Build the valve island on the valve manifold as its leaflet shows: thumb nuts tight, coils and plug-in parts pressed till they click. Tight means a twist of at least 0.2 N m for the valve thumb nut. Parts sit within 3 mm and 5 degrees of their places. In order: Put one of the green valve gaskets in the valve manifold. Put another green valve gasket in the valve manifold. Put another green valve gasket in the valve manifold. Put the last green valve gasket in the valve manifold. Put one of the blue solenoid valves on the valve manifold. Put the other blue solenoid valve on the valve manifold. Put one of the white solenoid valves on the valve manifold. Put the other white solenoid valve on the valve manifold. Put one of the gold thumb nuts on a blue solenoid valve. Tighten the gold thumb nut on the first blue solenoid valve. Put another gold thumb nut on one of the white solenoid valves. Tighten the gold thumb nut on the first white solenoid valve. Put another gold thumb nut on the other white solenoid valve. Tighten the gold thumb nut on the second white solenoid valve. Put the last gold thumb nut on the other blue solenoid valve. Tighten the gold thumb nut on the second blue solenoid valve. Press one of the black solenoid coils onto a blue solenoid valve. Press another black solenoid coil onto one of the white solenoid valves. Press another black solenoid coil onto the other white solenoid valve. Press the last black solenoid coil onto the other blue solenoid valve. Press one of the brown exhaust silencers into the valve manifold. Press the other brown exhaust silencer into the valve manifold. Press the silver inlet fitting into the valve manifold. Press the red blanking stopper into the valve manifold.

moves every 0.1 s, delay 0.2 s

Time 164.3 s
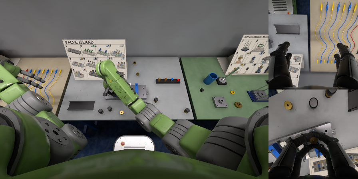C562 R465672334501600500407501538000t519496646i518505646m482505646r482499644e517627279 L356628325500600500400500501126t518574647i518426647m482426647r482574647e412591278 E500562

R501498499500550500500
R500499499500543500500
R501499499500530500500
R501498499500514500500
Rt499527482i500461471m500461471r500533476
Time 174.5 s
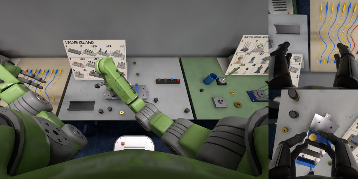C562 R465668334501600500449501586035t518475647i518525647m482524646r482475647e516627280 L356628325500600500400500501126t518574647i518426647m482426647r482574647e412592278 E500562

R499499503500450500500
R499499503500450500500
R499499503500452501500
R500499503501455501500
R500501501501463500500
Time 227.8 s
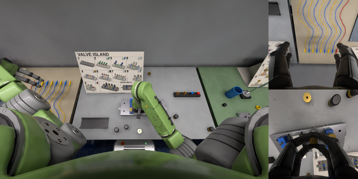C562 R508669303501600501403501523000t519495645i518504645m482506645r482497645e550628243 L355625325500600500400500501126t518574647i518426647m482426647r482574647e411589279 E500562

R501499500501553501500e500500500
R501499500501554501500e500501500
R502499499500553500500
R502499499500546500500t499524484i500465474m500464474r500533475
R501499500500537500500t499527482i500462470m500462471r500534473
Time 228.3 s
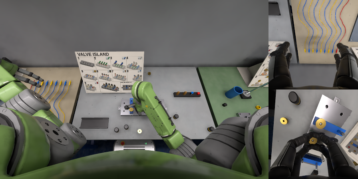C562 R508669303501600500468501595000t519496645i518503645m482505645r482499644e550628242 L356625325500600500400500501126t518574647i518426647m482426647r482574647e411589278 E500562

R501500499500522500500t499525484i500464473m500464474r500532476
R501500498t499525483i500464472m500463472r500533474
R501500498500501500500t499527482i500463470m500461470r500534473
hold
Rt499527482
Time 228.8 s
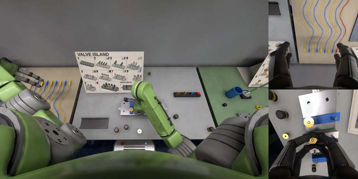C562 R508669303501600499512501599000t519496645i518503645m482507646r482499644e550631243 L355625325500600500400500501126t518574647i518426647m482426647r482574647e411589278 E500562

Rt499517489i500474482m500471481r500523484
Rt499497498i500499496m500496495r500498498
Rt499481501i500520502m500515500r500479503
R501498498t499480502i500523503m500516501r500477503
R501493498500500501500t499481503i500524504r500477504
R501489499500498501500t500493501i500510501r500489501
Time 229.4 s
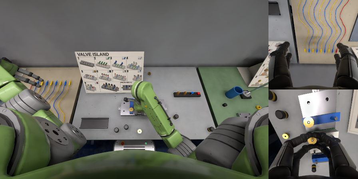C562 R508669303501600499513501599010t519485645i518511645m482514645r482490644e550631243 L355625325500600500400500501126t518574647i518426647m482426647r482574647e411589278 E500562

R501489500500491500500t500499500i500503500r500497500
R500492501500481500500i500499500
R500496501500468500500
R500498502500458500500t500501500
R500499502500454500500
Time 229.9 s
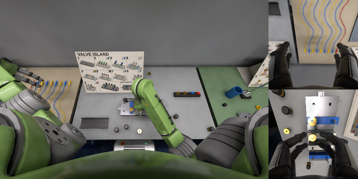C562 R508664304500600499491501600035t518474646i518525647m482524647r482475646e549627244 L355625325500600500400500501126t518574647i518426647m482426647r482574647e411589278 E500562

R499499502501452500500
R499499502501451500500
R500500502500451500500
R500500502500452500500
R499500502500452500500
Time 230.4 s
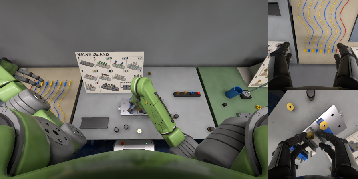C562 R507664305501600500417501555034t518475646i518525647m482524647r482475646e549623244 L355625325500600500400500501126t518574647i518426647m482426647r482574647e411589278 E500562

R499499502501455501500
R500500502501461501500
R500504501500472500500
R500508500500481500500e500494499 Le500501500
R501509499501490500500
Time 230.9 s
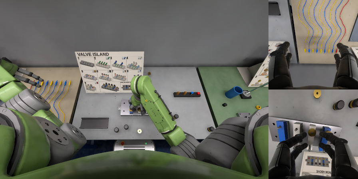C562 R506664307500600501403500477034t518475646i518525647m482524647r482475646e549619244 L355625325500600500400500501126t518574647i518426647m482426647r482574647e411589278 E500562

R501509499
R501507499
hold
hold
hold
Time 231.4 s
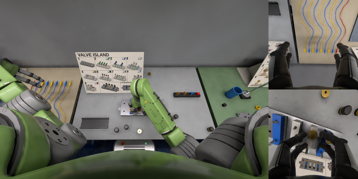C562 R506670307500600501406501465034t518475646i518525647m482524647r482475646e549620244 L355626325500600500400500501126t518574647i518426647m482426647r482574647e411590278 E500562

hold
R501499499t500505500i500495500m500495500r500504500
R501499499500501500500
Rt500505500i500495500m500495500r500504500
Rt500505500i500495500m500495500r500504500
Rt500499500i500495500m500495500r500504500
Rt500499500i500499500m500495500r500504501
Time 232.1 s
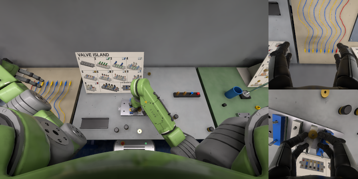C562 R506670307500600501406501466024t518480647i518520647m482519647r482479646e549620244 L355626325500600500400500501126t518574647i518426647m482426647r482574647e411590278 E500562

Rm500495500r500504501
Ri500500499m500495500r500505500
Rm500495500r500506500
Rm500495500r500506500
Rm500494500r500506500
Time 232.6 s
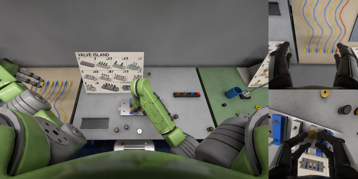C562 R506670307500600501406501466025t518479647i518520647m482512647r482485647e549620244 L355626325500600500400500501126t518574647i518426647m482426647r482574647e411590279 E500562

Rm500494500r500506500
Rr500506500
Rt500512496i500483494m500485492r500516492
Rt500524489i500467484m500470479r500530479
Rt500532483i500457473m500460467r500540468
